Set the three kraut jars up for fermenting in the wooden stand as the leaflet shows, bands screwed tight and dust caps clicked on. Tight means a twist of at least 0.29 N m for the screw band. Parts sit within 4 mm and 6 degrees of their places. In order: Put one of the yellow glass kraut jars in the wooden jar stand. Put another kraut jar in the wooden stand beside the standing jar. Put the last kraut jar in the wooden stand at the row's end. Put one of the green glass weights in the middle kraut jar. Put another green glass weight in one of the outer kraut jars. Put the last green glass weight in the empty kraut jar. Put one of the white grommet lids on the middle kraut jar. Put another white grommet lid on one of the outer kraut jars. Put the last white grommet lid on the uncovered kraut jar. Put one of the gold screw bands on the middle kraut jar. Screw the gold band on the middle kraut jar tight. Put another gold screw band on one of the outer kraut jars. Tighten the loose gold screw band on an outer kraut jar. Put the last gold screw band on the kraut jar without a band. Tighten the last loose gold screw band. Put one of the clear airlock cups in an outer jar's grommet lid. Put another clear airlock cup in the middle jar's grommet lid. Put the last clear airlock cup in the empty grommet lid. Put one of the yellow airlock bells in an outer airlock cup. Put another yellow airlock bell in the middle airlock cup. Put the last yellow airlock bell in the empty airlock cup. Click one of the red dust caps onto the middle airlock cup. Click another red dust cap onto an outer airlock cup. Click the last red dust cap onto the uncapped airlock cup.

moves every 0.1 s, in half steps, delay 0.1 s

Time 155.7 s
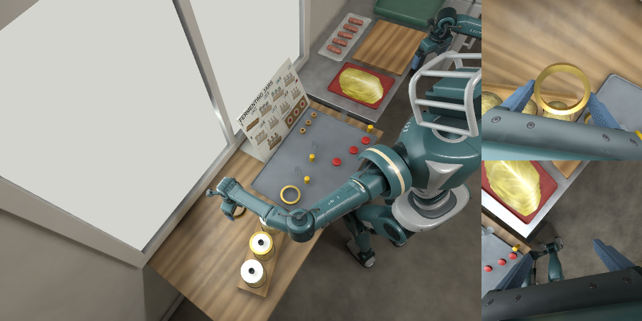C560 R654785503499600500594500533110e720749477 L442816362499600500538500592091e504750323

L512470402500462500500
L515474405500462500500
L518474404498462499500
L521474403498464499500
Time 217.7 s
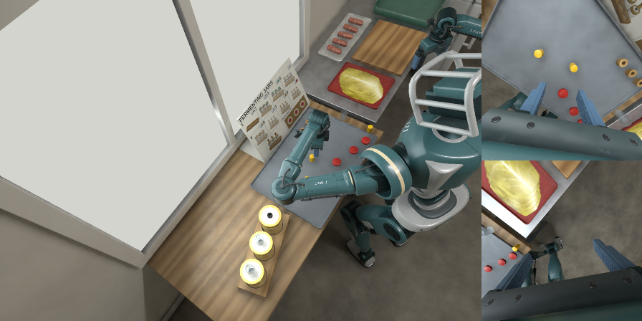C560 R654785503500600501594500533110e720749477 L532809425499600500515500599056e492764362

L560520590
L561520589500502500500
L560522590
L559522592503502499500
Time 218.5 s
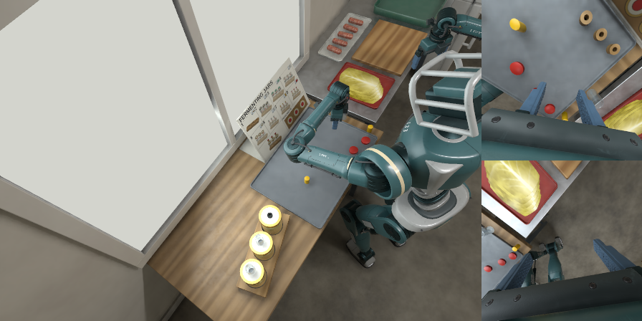C560 R654785504500600500594500533110e720749477 L557818463499600499517501599056e508773407

L554530584503502499500
L549530578503502499500
L537528560
L524526540
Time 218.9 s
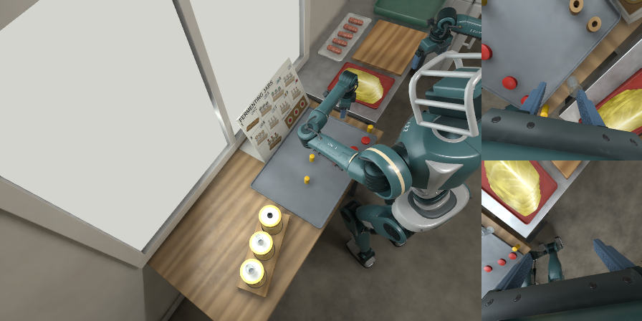C560 R654785504500600500594500533110e720749477 L569824480499600499518501598056e523775422

L512522522
L504516512
hold
hold
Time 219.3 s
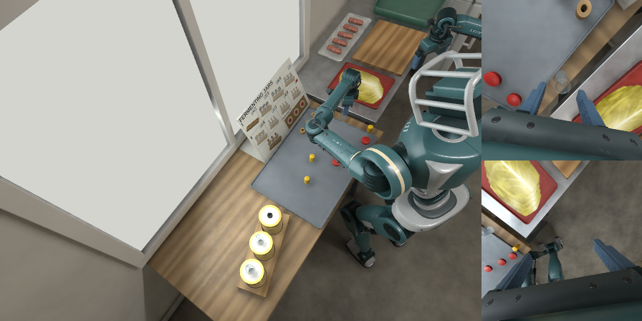C560 R654785504499600500594500533110e720749477 L573829486499600499518501598056e529776426

L500500500
hold
L500502500
L500512500
L500522500
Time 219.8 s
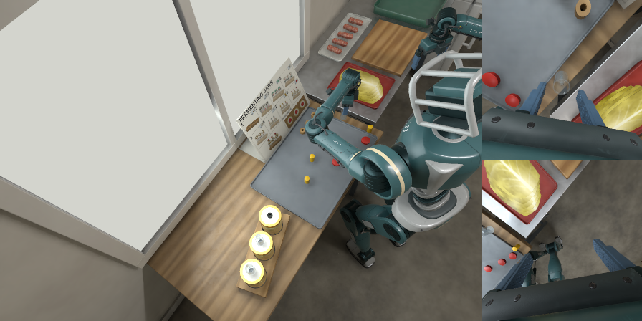C560 R654785504499600500594500533110e720749477 L573830486499600500518500598056e529776426

L500530500
L498534499
L498532499
L498526499
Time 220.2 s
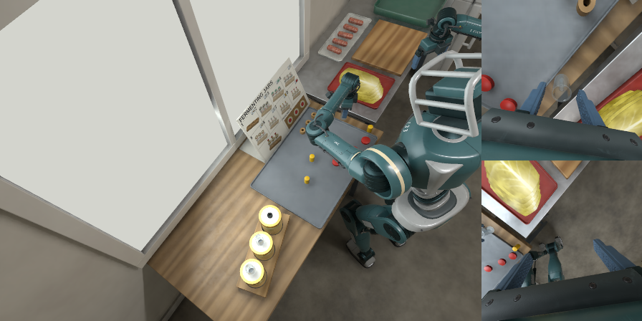C560 R654785504499600500594500533110e720749477 L573836486499600500518500598056e530779425

L500518500
L500512500500500500470
L500508500
L500506500
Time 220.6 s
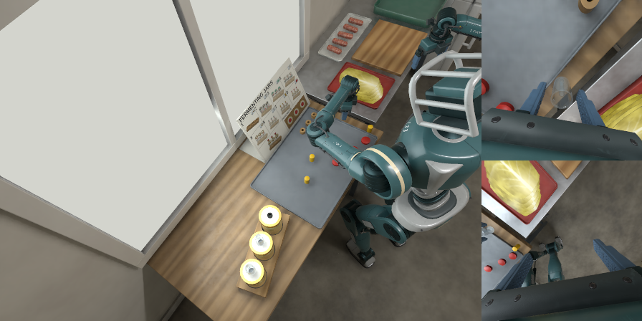C560 R654785504499600500594500533110e720749477 L573840486499600500518500598051e530781425

hold
hold
hold
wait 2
L498482496500500500490
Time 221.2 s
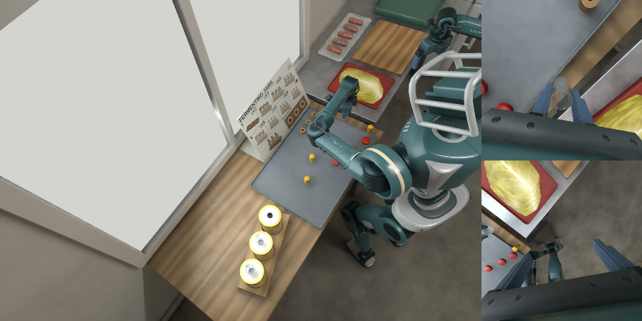C560 R654785504499600500594500533110e720749477 L573840486499600500518500598033e531781425

L491462489
L475446469
L463442447
L451446429
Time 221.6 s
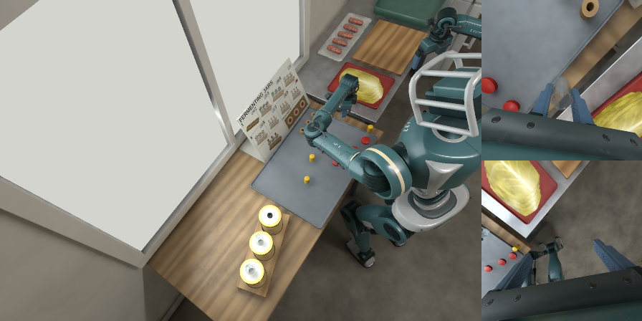C560 R654785504499600500594500533110e720749477 L570833483499600500518500598033e526779423

L442456418
L437466410
L437470410
L437474407
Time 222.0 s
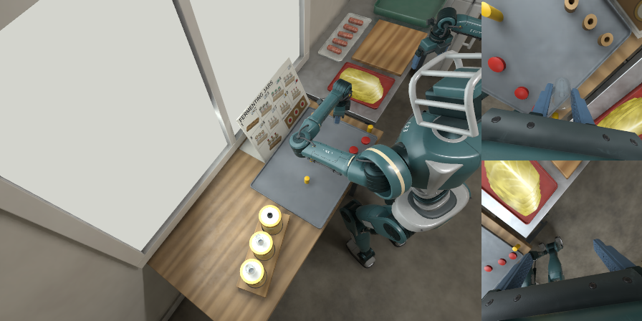C560 R654785504499600500594500533110e721749477 L559824467499600501518500598033e511775410

L437476410
L436478409e450476402
L436476409
L436478409
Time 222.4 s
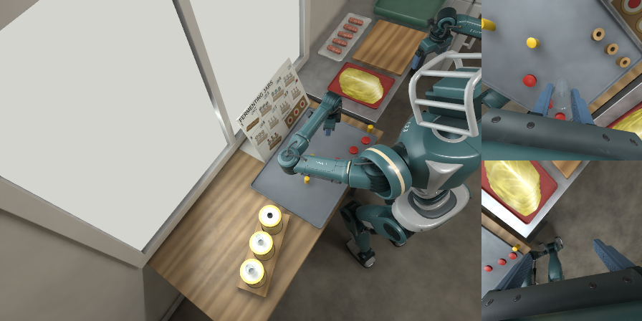C560 R654785504499600500594500533110e721749477 L545818448499600500518500598033e499772390

L434478408
L434476411
L436476412
L438478413
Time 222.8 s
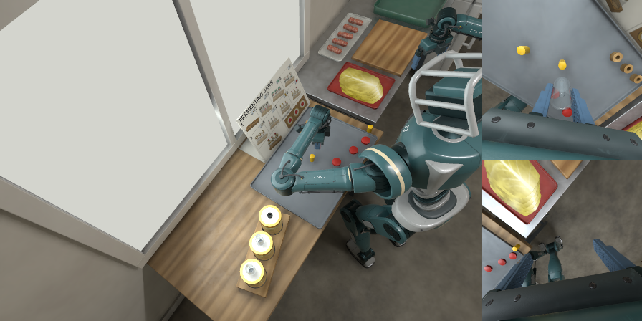C560 R654785504499600500594500533110e721749477 L532813429499600500518500598033e493766366

L436478412
L436478412
L436476412
L436476412
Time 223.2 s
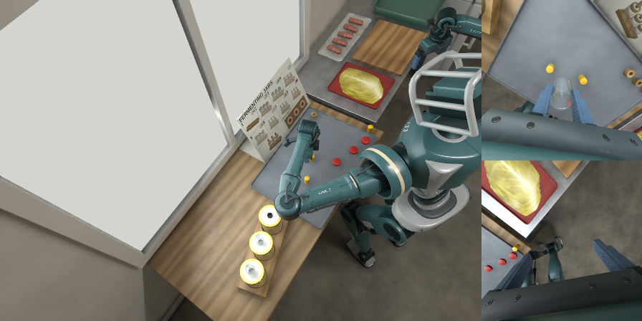C560 R654785504499600500594500533110e721749477 L518808411499600500518500598033e495758341

L436476412
L436476412
L436478412e560474417
L436478412e559482429
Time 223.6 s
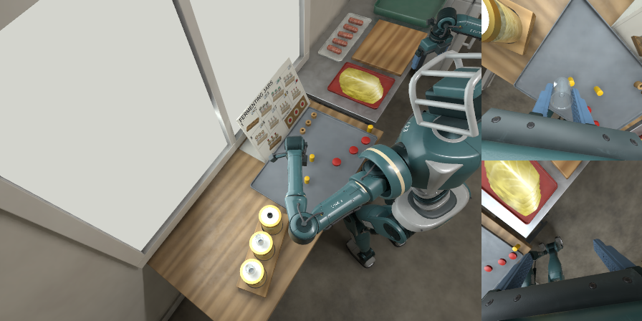C560 R654785504499600500594500533110e721749477 L505803392499600500518500598033e506750319

L437480410e558484438
L436480409
L437482410
L439484414
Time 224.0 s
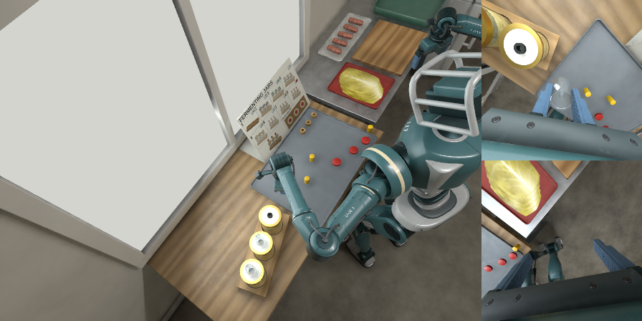C560 R654785504499600500594500533110e721749477 L491799373499600500518500598033e518746306

L444488422
L454494438e523498484
L468500455e514504490
L480502472
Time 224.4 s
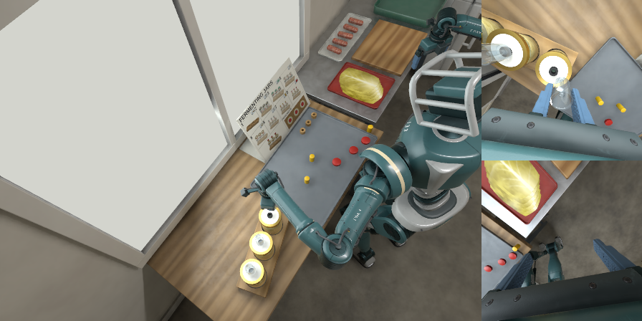C560 R654785503499600500594500533110e721749477 L479796357499600500518500598033e525744300

L490504486
L496504495
hold
hold
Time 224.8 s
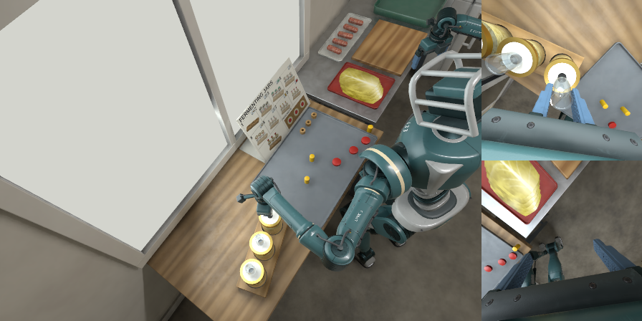C560 R654785504499600500594500533110e720749477 L477797353499600500518500598033e526744300

L500504500
L500508500
L500510500
L500512500
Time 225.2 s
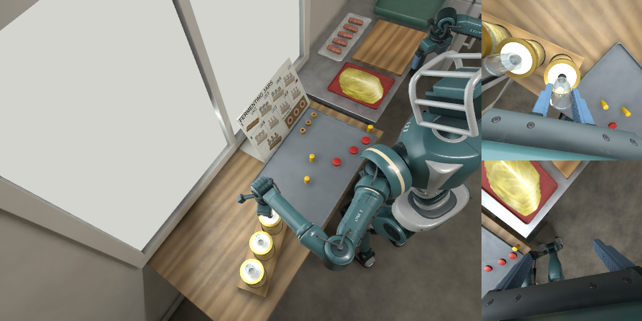C560 R654785504499600500594500533110e720749477 L476798353499600500518500598033e526744300

L500512500
L500510500
L502508501
L502508501
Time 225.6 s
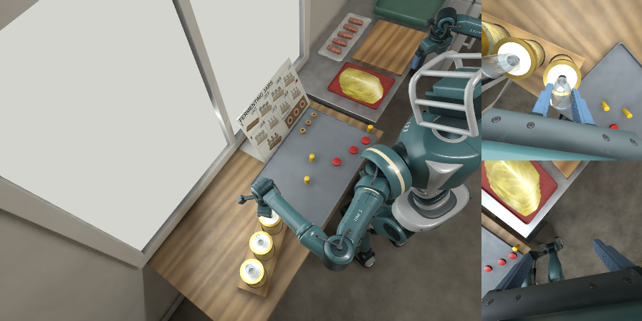C560 R654785504499600500594500533110e720749477 L476801353499600500518500598033e526744300

L500510500
L500512500
L500512500
L500512500
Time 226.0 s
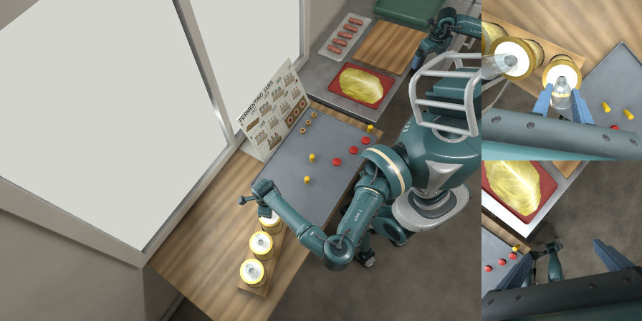C560 R654785504499600500594500533110e720749477 L477803353499600500518500598033e526744300

L500512500
L500510500
hold
L500502500
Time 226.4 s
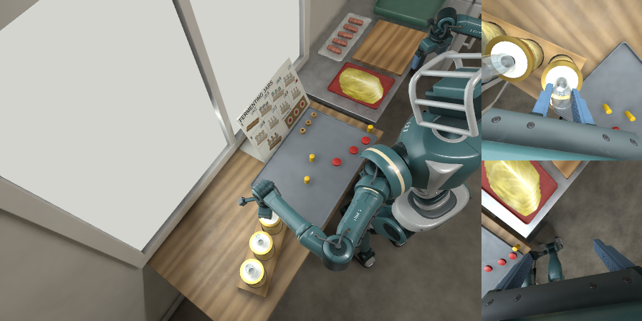C560 R654785504499600500594500533110e720749477 L477805353499600500518500598033e526744300

hold
hold
L500502500500500500515
hold
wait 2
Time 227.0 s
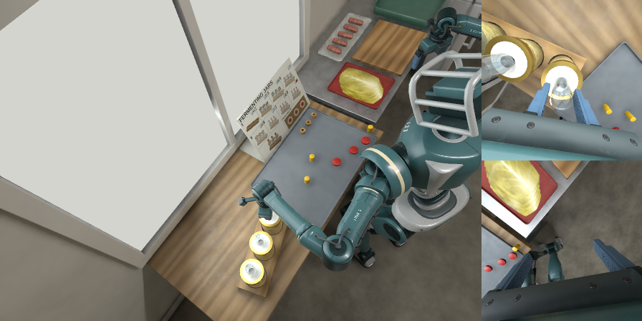C560 R654785504499600500594500533110e720749477 L477805353499600500518501598046e526744300

hold
hold
L500478500
L502456501
L508442510e501502498
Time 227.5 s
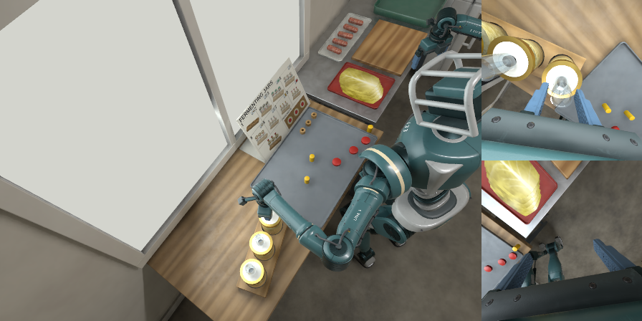C560 R654785504499600500594500533110e720749477 L477802353499600500518500598048e526744300

L519442522e492506504
L537464546
L554496567500500500503
L564528577
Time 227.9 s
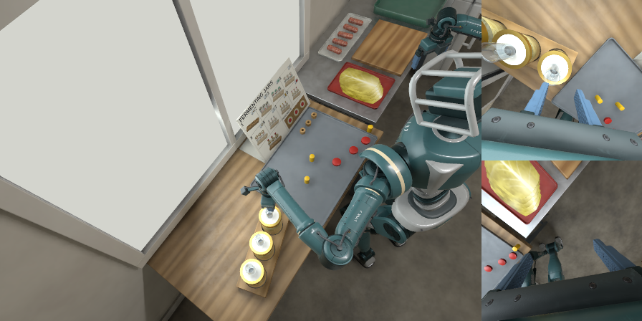C560 R654785503499600500594500533110e721749477 L482793360499600500518500598048e525744300

L565546579501500498497
L565558579
L563562575500500500497e453516541
L561566574e450522543
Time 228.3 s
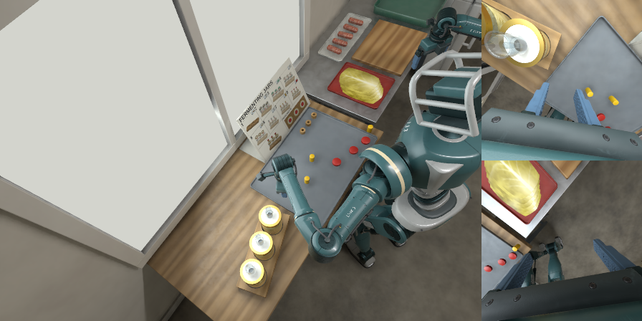C560 R654785503500600500594500533110e721749477 L496803377499600500518501598044e518745306

L559568573
L561568572
L559570570
L554570567
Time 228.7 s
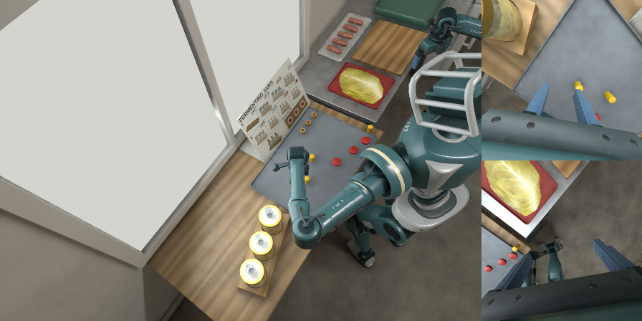C560 R654785504499600500594500533110e720749477 L509817392499600499518501598044e507750318

L549570559
L536560543
L524548528
L512532515
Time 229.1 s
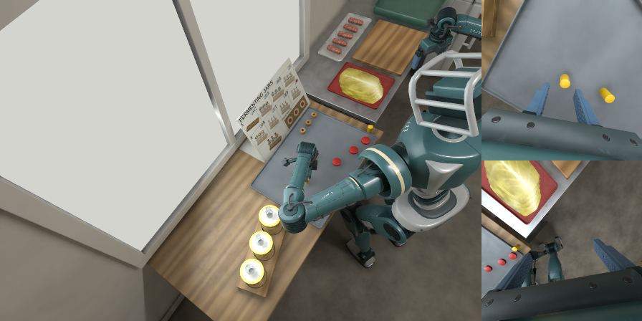C560 R654785504499600500594500533110e721749477 L518831403499600499518501598044e498758333

L504520505
L502508501
L500502500
hold
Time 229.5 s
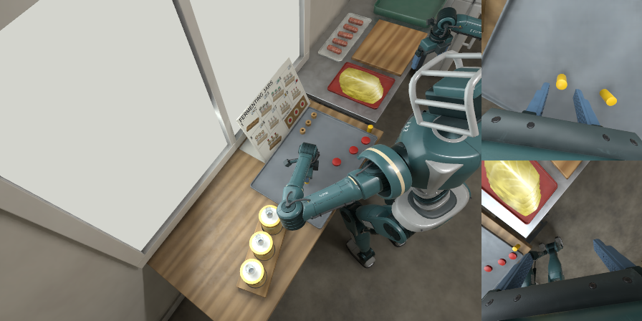C560 R654785504499600500594500533110e721749477 L519835404499600500518501598044e497761337

hold
L500510500
L500520500
L500528500
L500528500
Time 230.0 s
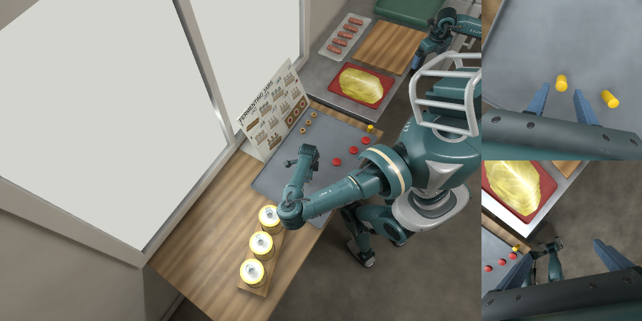C560 R654785504499600500594500533110e721749477 L519837404499600500518501598044e497761337

L500522500
L500516500501500498473
L500510500
L500506500500500500500
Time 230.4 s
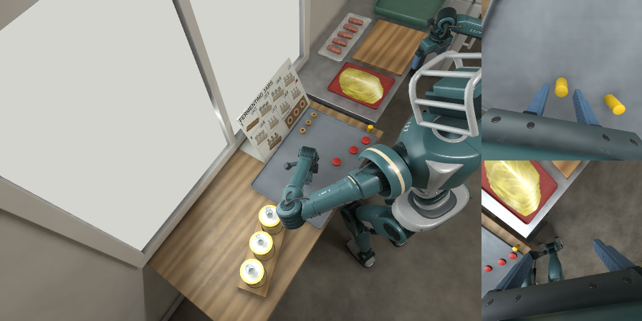C560 R654785504499600500594500533110e721749477 L519842404499600500518500598038e497763338

hold
hold
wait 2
L498500499500500500494
hold
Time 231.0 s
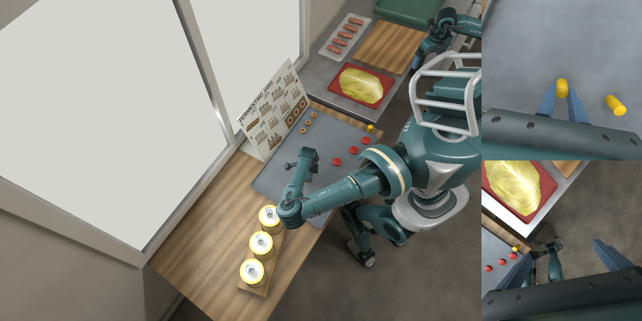C560 R654785504499600500594500533110e721749477 L519842404499600500518500598022e496763338

hold
hold
L501482498
L499458497
L494428491
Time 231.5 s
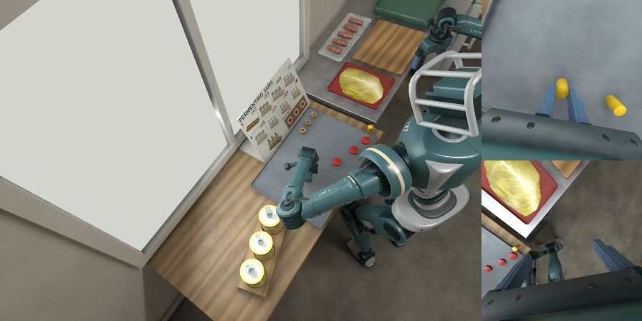C560 R654785504499600500594500533110e721749477 L519841404499600500518500598022e497762338

L490410479
L480402465
L473404453
L467410442e544464426
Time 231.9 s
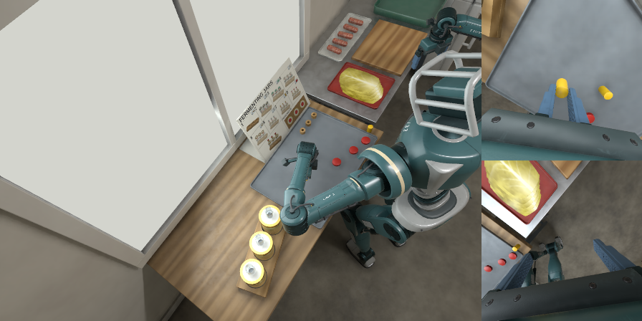C560 R654785504499600500594500533110e721749477 L517824400499600500518500598022e500755329

L462418434e554472423
L457426428
L451432422
L450440416
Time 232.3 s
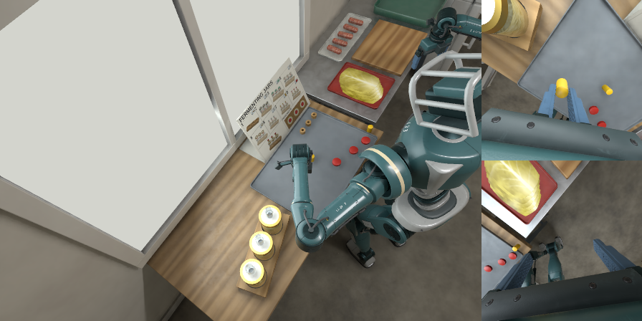C560 R654785503499600500594500533110e720749477 L509806386499600500518500598022e511748313

L448446412
L448452412e560494453
L446456411e555498460
L446460409e550496468
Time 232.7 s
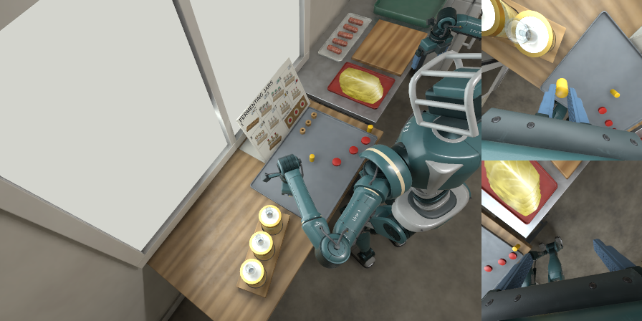C560 R654785504499600500594500533110e720749477 L498794369499600500518500598022e525745301

L445464406e543496476
L444466407
L444468407e529476488
L444470407e524472492
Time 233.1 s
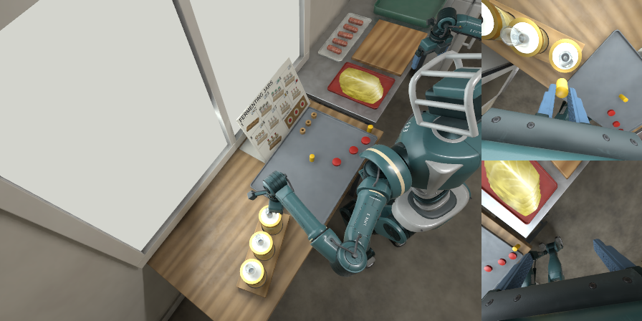C560 R654785504499600500594500533110e720749477 L486786349499600500518500598022e534744295

L444470407
L442474406
L442478406e501474506
L443484405e493474510
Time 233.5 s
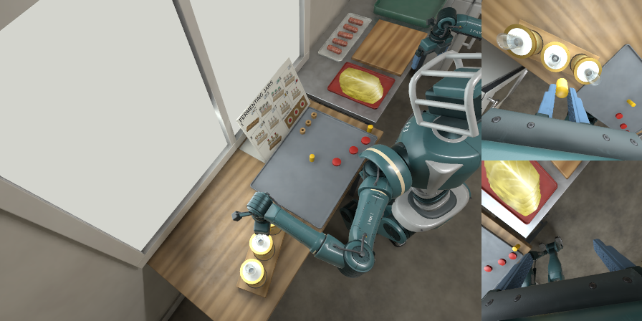C560 R654785504499600500594500533110e720749477 L474780329499600500518500598022e537740294

L443490405
L444506410
L449522418
L462534441
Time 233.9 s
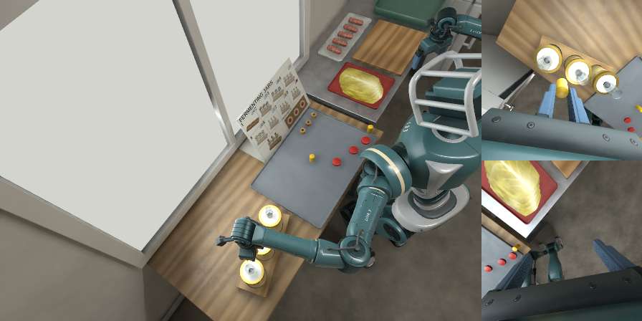C560 R654785504499600500594500533110e720750477 L463778310500600501518499598022e533737297

L477538466
L490532486
L496522495
L498512499
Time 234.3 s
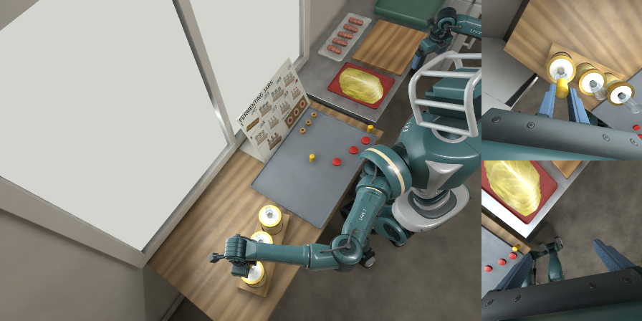C560 R654785504499600500594500533110e720749477 L457785301499600500518500598022e530739298

hold
hold
hold
L500508500
L500514500
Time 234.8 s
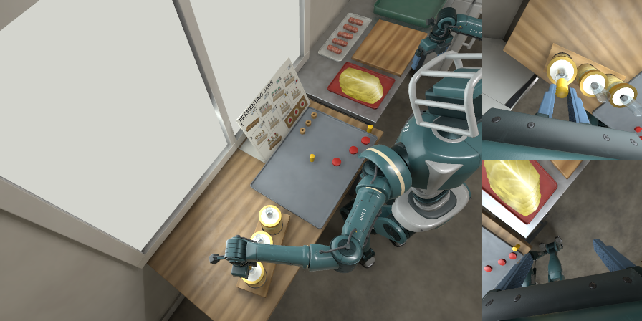C560 R654785504499600500594500533110e720749477 L457786300499600500518500598022e530739298

L500516500
L500514500
L500514500
L500516500
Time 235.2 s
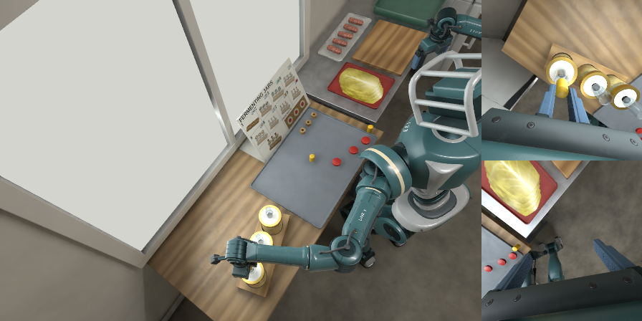C560 R654785504499600500594500533110e720749477 L457789301499600500518500598022e530740298

L500518500
L500522500
L500522500
L500520500e502514497
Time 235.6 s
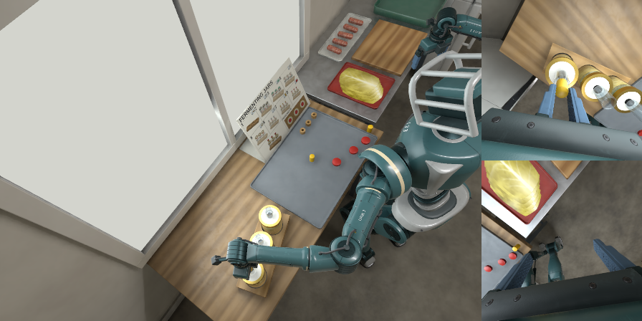C560 R654785504499600500594500533110e720749477 L457793300499600500518500598022e530741298

L500516500
L500512500
L500508500
L500504500
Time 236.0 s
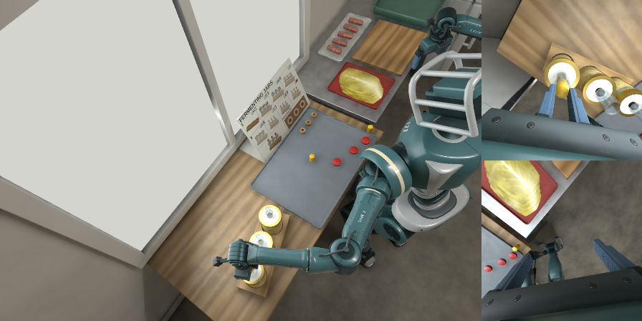C560 R654785504499600500594500533110e720749477 L457797300499600500518500598022e531743297

L500502500
hold
hold
L500500500500500500515
L500500500500500500511
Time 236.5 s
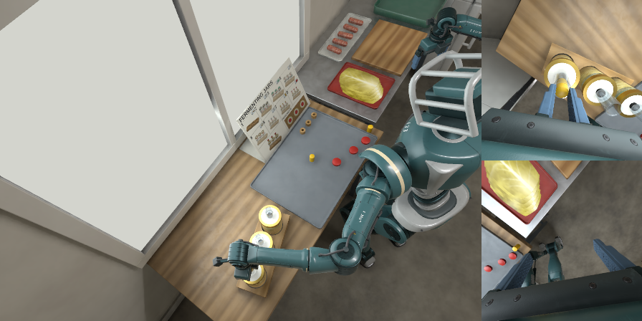C560 R654785504499600500594500533110e720749477 L457797300499600500518500598022e531743297

hold
hold
hold
hold
L502482508
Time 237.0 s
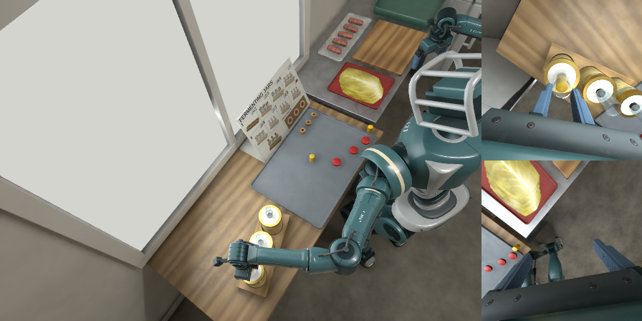C560 R654785504499600500594500533110e720749477 L457797300499600500518500598033e531743297

L506464521
L513458549500502500500
L521464581500504500505
L524476600500506500500
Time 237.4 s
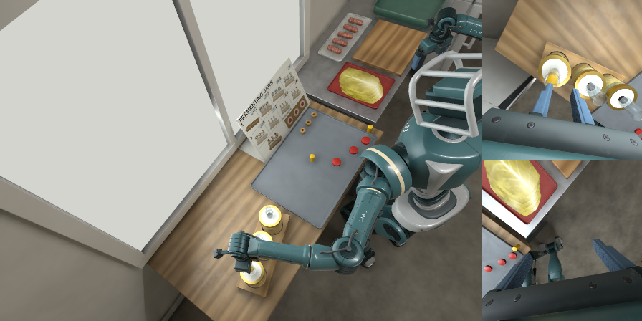C560 R654785503499600500594500533110e720749477 L459791308499600500519500598033e531741297

L530488606500506500500e500500500
L535500610501506498500
L537506611501506498500
L539512610501506498500
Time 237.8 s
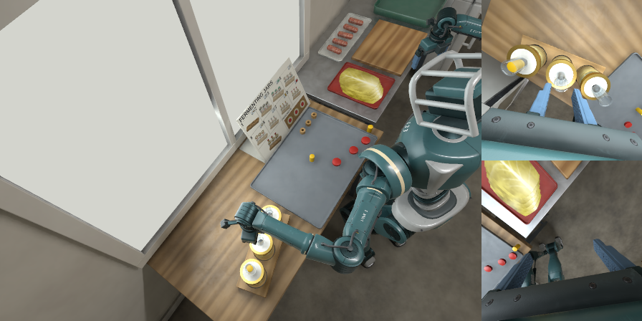C560 R654785503499600500594500533110e720749477 L466789330499600499523501597038e531740297

L542514607502506501500
L544516604502508501500e473510516
L547518603501508498500e465516520
L549520603501506498500
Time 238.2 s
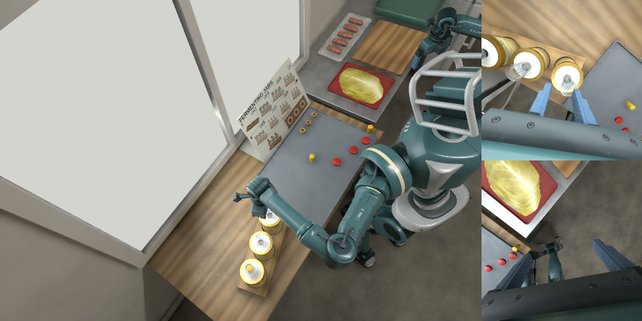C560 R654785503499600500594500533110e720749477 L475792353498600500528501596038e527740300

L551522601501506498505
L554522599500506500500
L556520597500506500500
L558520596501506498500
